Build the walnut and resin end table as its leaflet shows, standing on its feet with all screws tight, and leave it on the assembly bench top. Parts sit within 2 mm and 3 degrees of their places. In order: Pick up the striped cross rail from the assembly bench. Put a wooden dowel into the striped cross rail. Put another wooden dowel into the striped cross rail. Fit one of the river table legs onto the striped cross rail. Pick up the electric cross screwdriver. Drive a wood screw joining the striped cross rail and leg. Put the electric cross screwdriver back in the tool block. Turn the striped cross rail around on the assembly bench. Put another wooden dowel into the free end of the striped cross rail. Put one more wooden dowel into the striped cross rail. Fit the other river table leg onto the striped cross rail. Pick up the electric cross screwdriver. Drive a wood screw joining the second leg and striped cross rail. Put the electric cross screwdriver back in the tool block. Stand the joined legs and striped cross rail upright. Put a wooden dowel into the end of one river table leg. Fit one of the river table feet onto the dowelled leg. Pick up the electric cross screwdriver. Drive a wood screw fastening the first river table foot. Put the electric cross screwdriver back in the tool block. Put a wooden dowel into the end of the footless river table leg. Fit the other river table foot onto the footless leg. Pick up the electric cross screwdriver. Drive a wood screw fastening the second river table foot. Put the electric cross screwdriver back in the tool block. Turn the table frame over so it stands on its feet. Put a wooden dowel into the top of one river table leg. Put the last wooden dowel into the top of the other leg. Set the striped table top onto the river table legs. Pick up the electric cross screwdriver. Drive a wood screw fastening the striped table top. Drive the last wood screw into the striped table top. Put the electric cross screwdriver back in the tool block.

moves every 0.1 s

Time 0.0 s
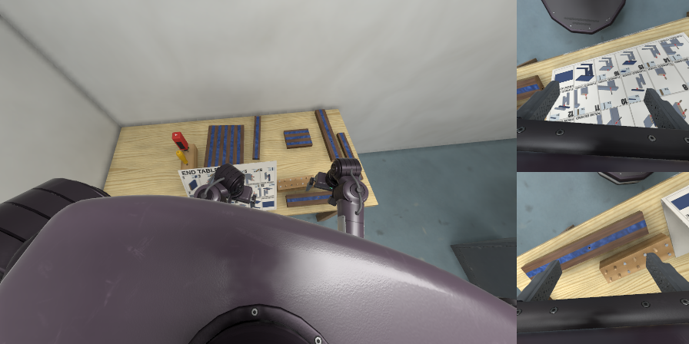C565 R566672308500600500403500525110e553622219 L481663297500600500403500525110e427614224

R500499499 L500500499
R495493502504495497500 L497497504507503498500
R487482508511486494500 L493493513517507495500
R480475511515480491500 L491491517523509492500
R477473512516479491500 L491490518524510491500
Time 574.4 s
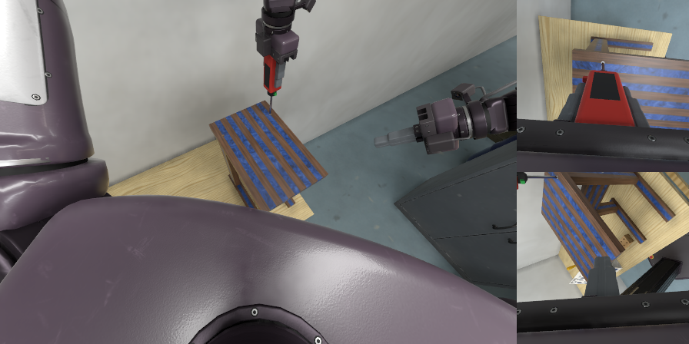C565 R572588312431571518568571483000e630539224 L510584364500600501553501415042e454500312

hold
L498518499
hold
hold
L498507499
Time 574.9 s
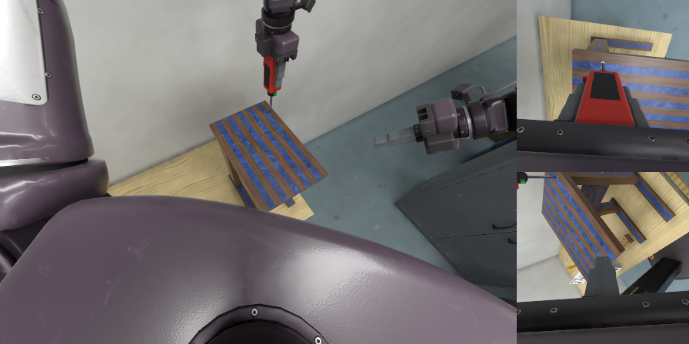C565 R572588312431571518568571483000e630539224 L510584364500600501553501415042e454500312

L497497499
L497487499
L498479497
L498476496
L498482495
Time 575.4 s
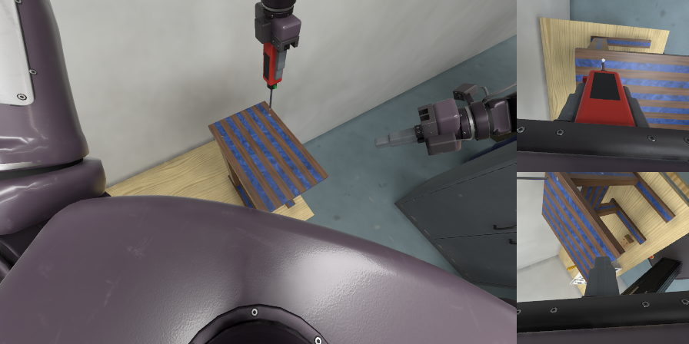C565 R572588310431571518568571482000e630539220 L510576362500600500550500414042e454497307

L498490497
hold
hold
hold
hold
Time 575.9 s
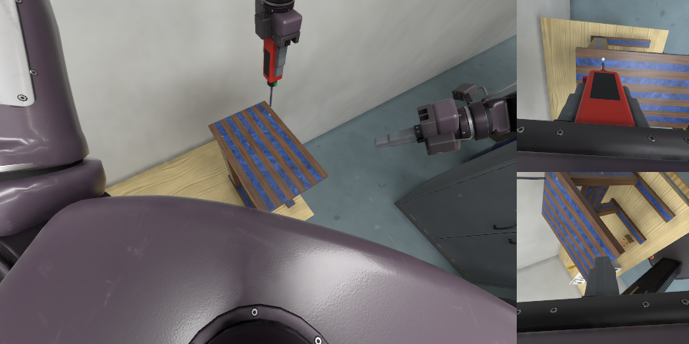C565 R572588311431571517568571482000e629539221 L510575362500600500550500414042e455496306

hold
L498498496
hold
L498499498
hold
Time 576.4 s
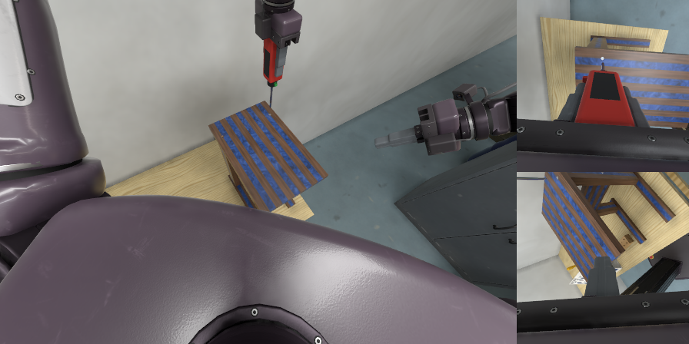C565 R572588311431571518568571482000e630539221 L510575362500600500550501414042e454496306

hold
B499501504
B498503515
B496506530
B494508545
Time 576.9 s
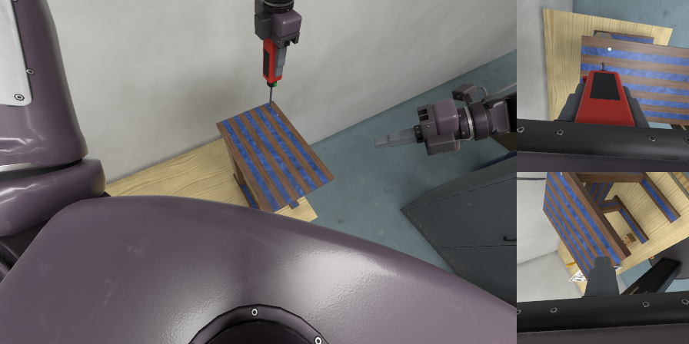C565 R571588311431570518568571482000e628539219 L509575362499600500550501414042e454496307

B492510557
B490512565
B490513568
B490513568
B491512563
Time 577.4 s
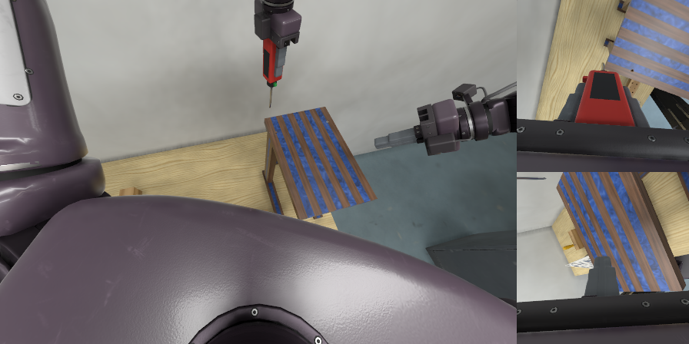C565 R572588310432571517569571482000e631539217 L510575362500600500550500414042e458496307

B492510554
B494508543
B496505528
B499502512
hold
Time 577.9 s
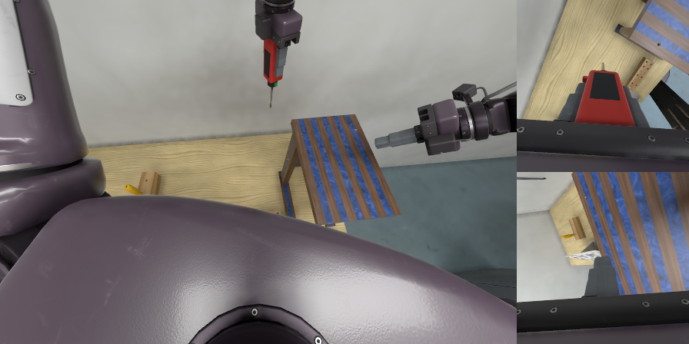C565 R572588311432571517569571482000e631539221 L510575362500600500550500414042e456496306

hold
hold
hold
hold
hold
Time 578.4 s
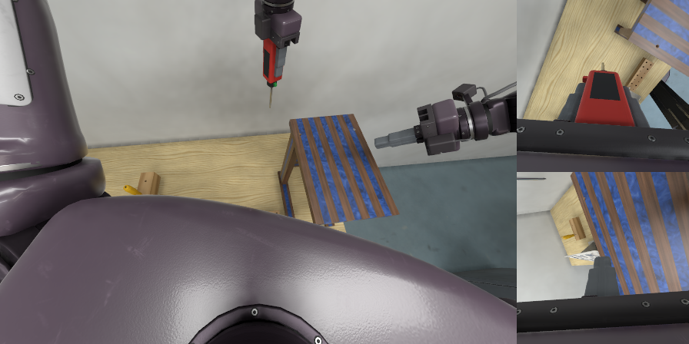C565 R572588311431571518568571482000e629539221 L510575362500600500550500414042e454496306

hold
hold
hold
L494512488500502500500
L488526476500504500500
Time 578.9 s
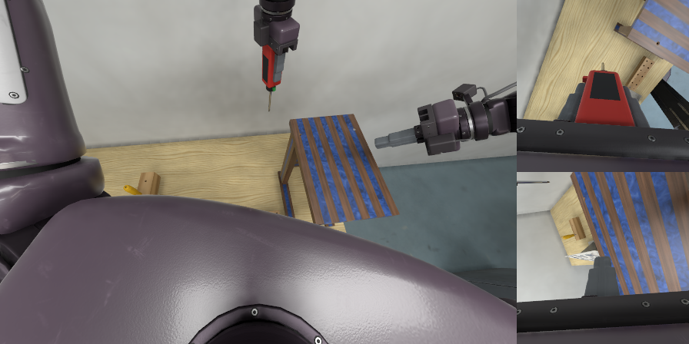C565 R572588311431570518568571482000e629539221 L508579359499600500548501413042e451496307

L484535468500505499500
L482539465500506499500
L482541463500506500500
R499499499 L483541463500506500500
L484542463499506500500
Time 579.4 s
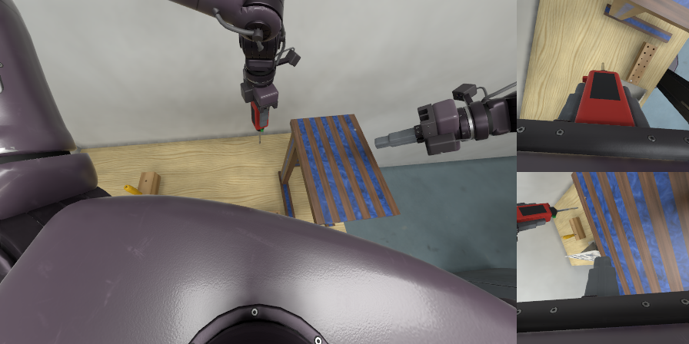C565 R572588311431571518568571482000e630539221 L500602340500600501538501408042e436502311

L484541463499506500500e489513507
L483541462500506500500e488520511
L483541461500506500500e489526514
L483540463500506500500
L483540464500506500500
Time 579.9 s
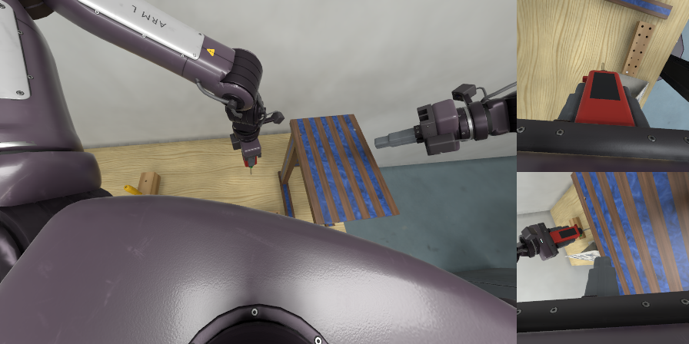C565 R572588311431571518568571482000e630539221 L492626320500600501527501404042e430513317

L483541463499506500500e495535514
L483542463499506500500e491549515
L484541464500506500500e489553513
L484541464500506499500e492553508
L484541464500506499500e495548505
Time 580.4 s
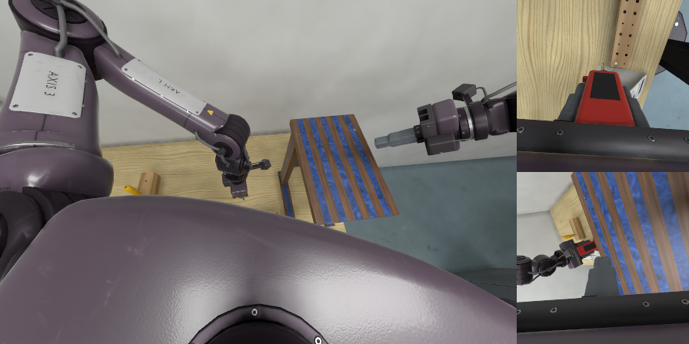C565 R572588311431571518568571482000e630539221 L483650300500600500516500401042e426538324

L484541465500506500500e494548501
L488540472500505500500e492551495
L491538480500503500500e492544493
L494529490e496527494
L497519497e496518494
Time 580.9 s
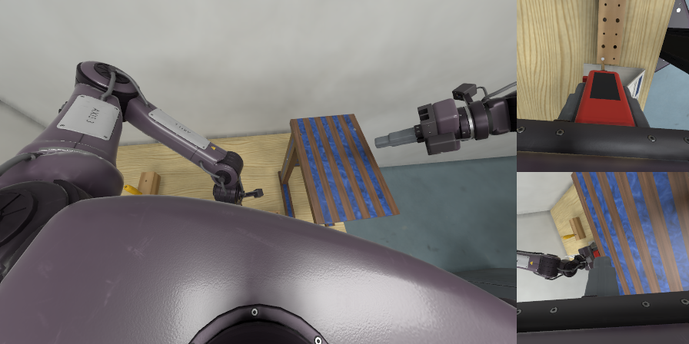C565 R572588311431571518568571482000e630539221 L479670289500600500510500400042e424561322

L499511499e494513495
L499506499e495509496
L499502499
L499501499
hold
